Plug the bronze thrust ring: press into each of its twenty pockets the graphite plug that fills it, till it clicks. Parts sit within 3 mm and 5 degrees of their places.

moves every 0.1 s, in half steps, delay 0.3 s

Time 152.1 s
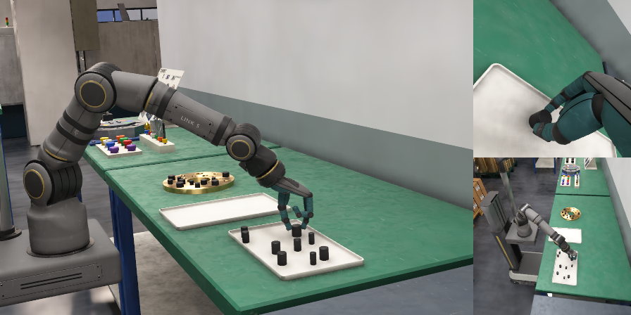C511 R523596562499600496599502513009t513523605i513553606m505537562e427519565

R500480502t501508498i501493498m500500497
R500468508m500500497
R499460522502498500500
R499462548502494500500
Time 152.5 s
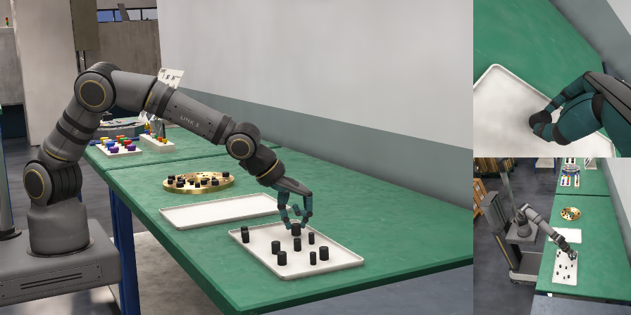C511 R523595562498600496599502513009t513523604i513552605m505537560e427519565

R496468576500490500500m500500497
R494476603500488500500
R491482617500486500500
R489484623500486500500
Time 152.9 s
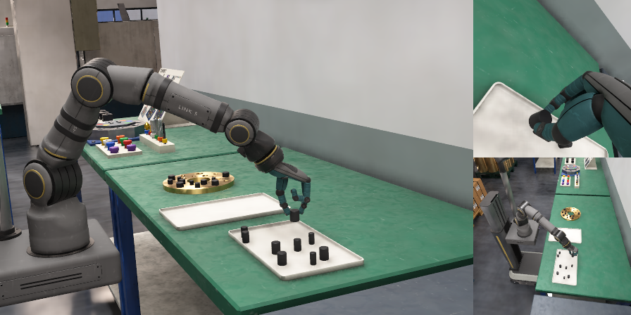C511 R522589568499600497599502515009t513523604i513552605m505537557e425517567

R485488625500486500500
R479490625500486500500
R475494624500486500500
R471496624502486500500
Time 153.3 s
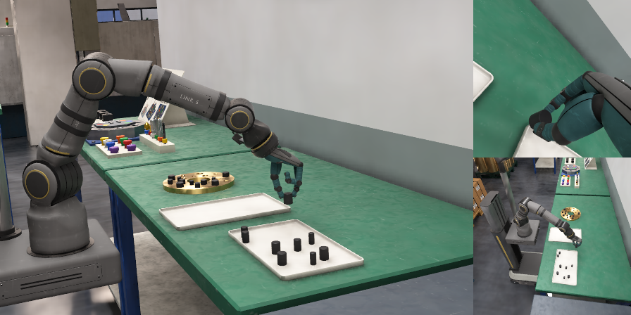C511 R521585590499600496597502524009t513523604i513552605m505537555e423514574

R471494622502484500500
R469494618500484500500
R467494616500486500500
R463498616500486500500
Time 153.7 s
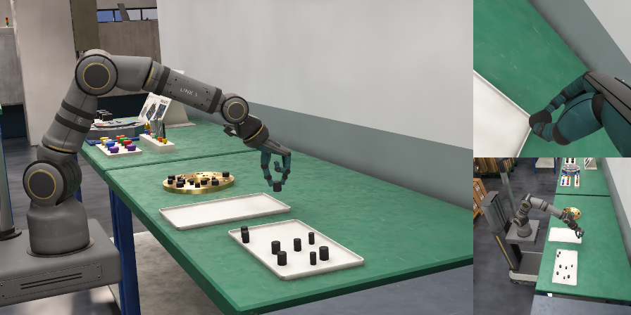C511 R516584614500600496594501533009t513523604i513552605m505537555e422512582

R457498619502486500500
R451502621502486500500
R447502621500486500500
R445502619500486500500
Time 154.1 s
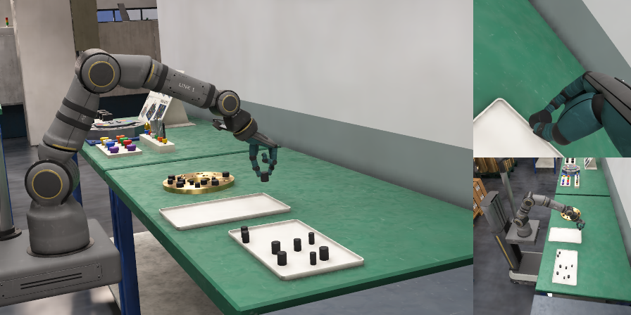C511 R509583636500600496591501542009t513523604i513552605m505537555e421512589

R443500617500486500500e502510534
R438498610500484500500e502508532
R436498602502484500500
R433498596502486500500
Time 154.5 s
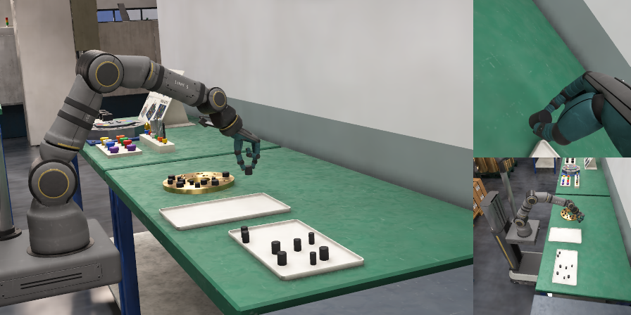C511 R499584659501600496586501550009t513523604i513552605m505537555e420512596

R431500596502486500500
R429502598500486500500
R428504600500486500500
R433506596500486500500
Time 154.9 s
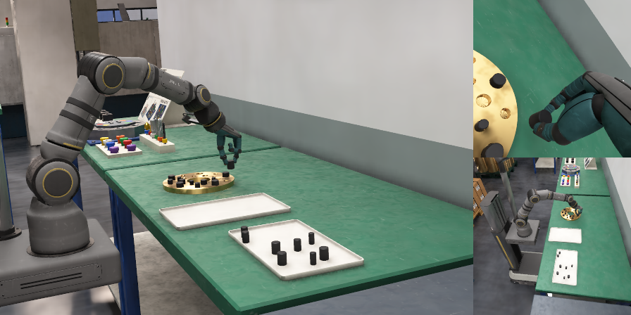C511 R486584679501600497581501558009t513523604i513552605m505537555e420514603

R441508588500486500500
R448508575502488500500
R455508563502492500500
R464508544502494500500
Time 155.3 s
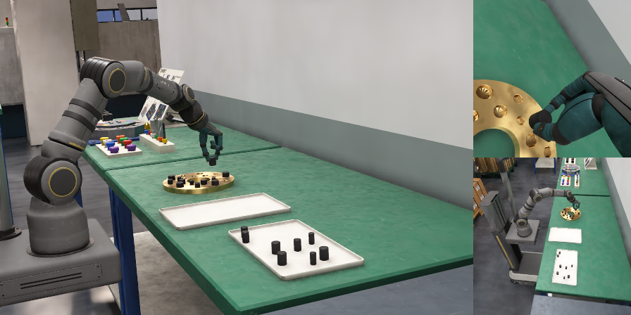C511 R473585698501600496575501566009t513523604i513552605m505537555e419517611

R474510530
R485514515500496500500
R496516504
R500512500
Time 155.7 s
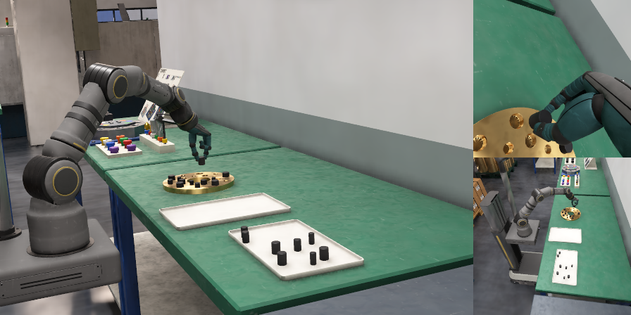C511 R465587709502600497572501570009t513523604i513552605m505537555e419521618

R500508498
hold
R502502498
hold
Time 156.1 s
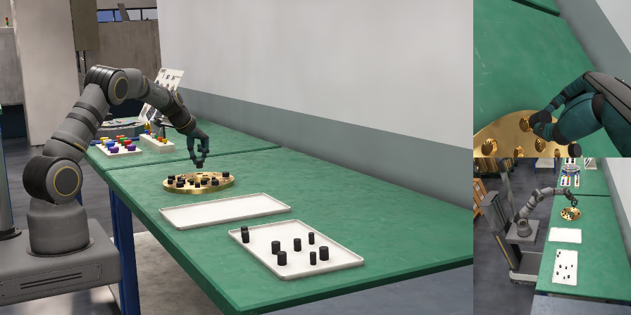C511 R463589711502600496571501571009t513523604i513552605m505537555e419522620

hold
hold
R500506500
R500514500
R500516502500500502500
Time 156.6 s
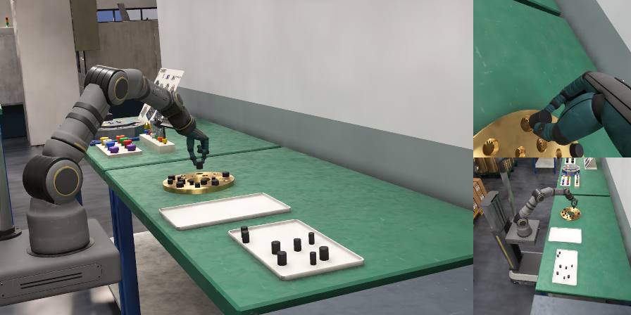C511 R463590711502600496571501571009t513523604i513552605m505537555e419522620

R500514500
R500508500
hold
hold
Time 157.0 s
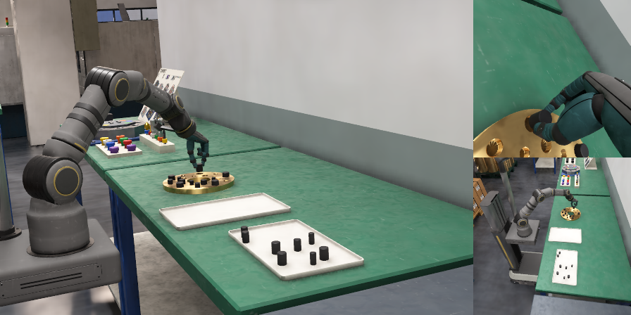C511 R463592711501600496571502571009t513523604i513552605m505537555e419523621

hold
R502500498
R502502496
R502504496
R502506496
R500508498
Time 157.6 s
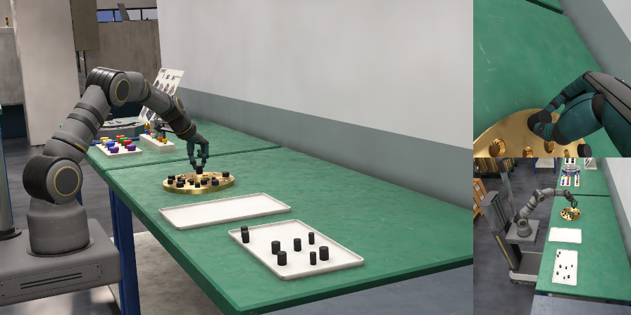C511 R463594711501600496571502571009t513523604i513552605m505537555e419524621

R498508498
R500508498
hold
hold
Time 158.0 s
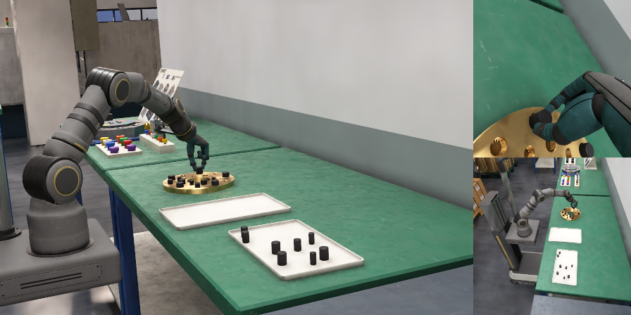C511 R463595711501600497571502571009t513523604i513552605m505537555e419524622

hold
R502502498t500510498i501492498m500501499
R502506498m500501498
R502508498i501491498
R500506498
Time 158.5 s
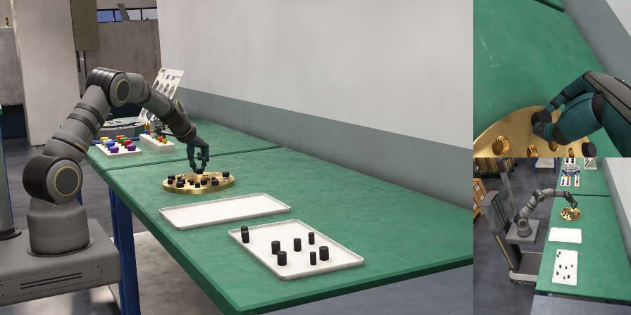C511 R463596711501600496571502571009t513523604i513552605m505537555e419524622

R500506498
hold
R502498498
R502494498
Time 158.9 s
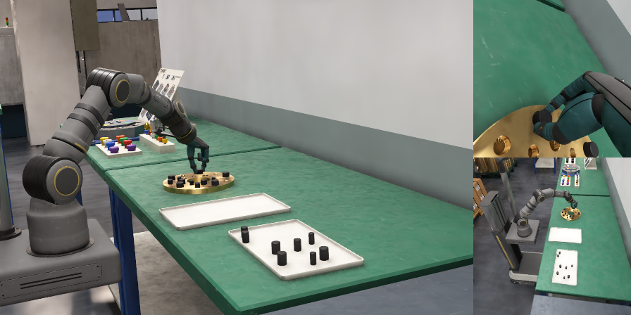C511 R463597711501600497571502571009t513524604i513552606m505538553e419524622

R502492498
hold
hold
hold
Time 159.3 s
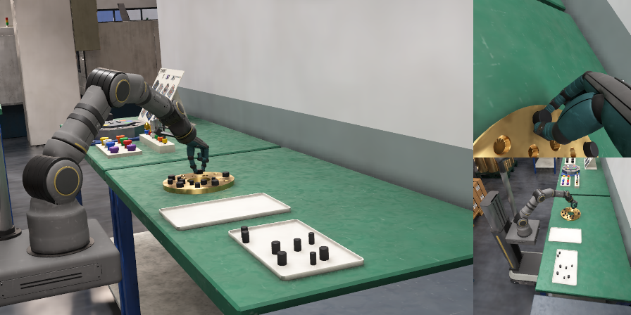C511 R463596711501600496571502571009t513524605i513553606m505538553e419524622

R500492498t500505499i501495499
R500486498t499500500i500501500
R502472496500502500500t500499500
R507462488500504500500t500498500i500502500
R524464471500506500500t500495500i499506500m500500502
R543472453500508500500t500495500i500507500m500501503
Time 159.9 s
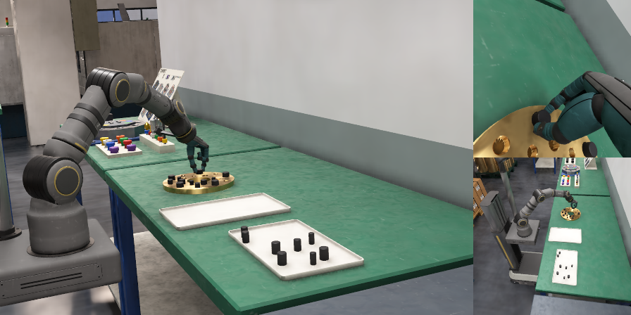C511 R463596711501600496571502571010t513523605i513553606m505538553e419524622

R558478435500510500500t500497500i500505499m500499504
R566482422500512500500m500499506
R571482410500514500500m500499506
R575486404500516500500
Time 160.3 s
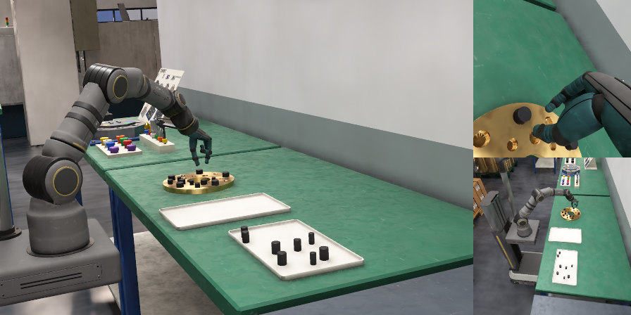C511 R467589706501600497573501568015t513520605i512558606m505538554e419521618

R574492396500516500500m500500503
R570496394500516500500
R566498394498514500500
R566498398498514500500
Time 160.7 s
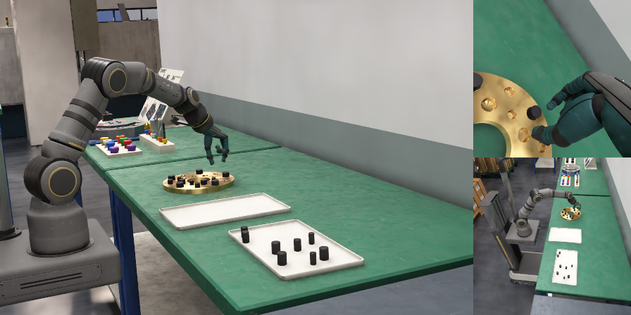C511 R480586690501600497579501561017t512519605i513560605m505537561e420517610

R564498396500516502500
R560498392500516500500
R554496389500516500500
R550494387500514500500e503494456
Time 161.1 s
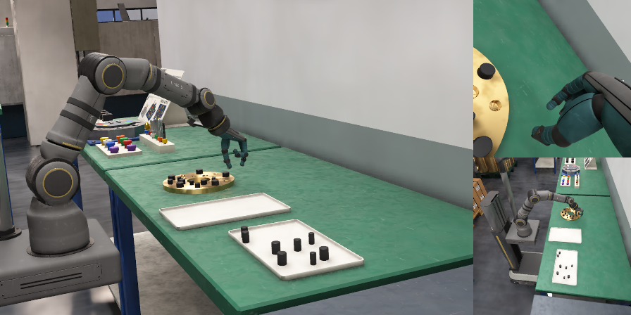C511 R493586671501600496585501553017t512519605i513560605m506537562e421514602

R548496385500514500500
R545498381498516500500
R541500383498516500500
R538500386500516500500
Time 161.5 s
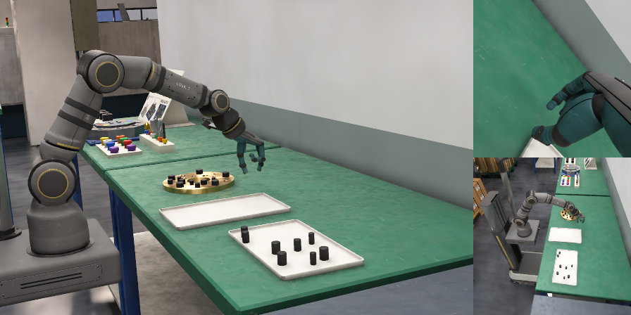C511 R503585650500600497590501544017t512519605i513560605m506537562e421512594

R533500384500514500500
R527500382500514500500
R523498380500516500500
R519496381500516500500
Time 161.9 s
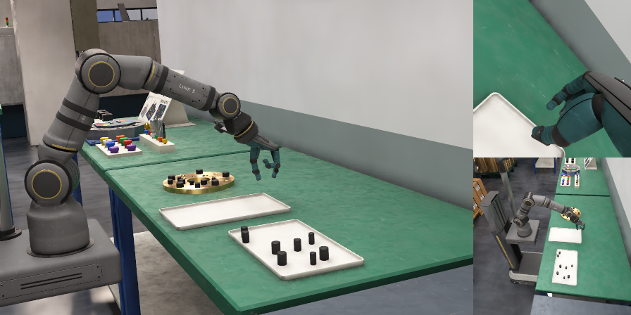C511 R511585628500600497594501535017t512519605i513560605m506537562e421512587

R515494383498516500500
R509494383498514500500
R505496382500514500500
R503500380500516500500
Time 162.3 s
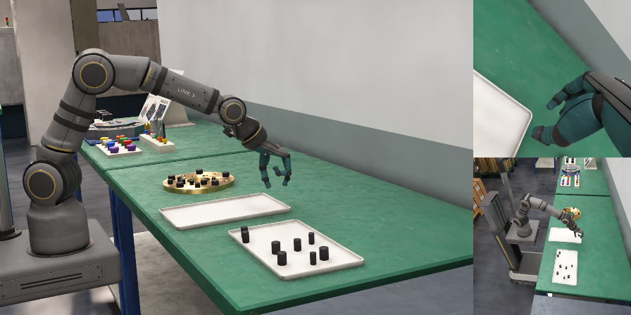C511 R516585606500600497597501525017t512519605i513560605m506537562e421511581

R499504378500516502500
R493506378500516502500
R487504381500514500500
R482504387500514500500
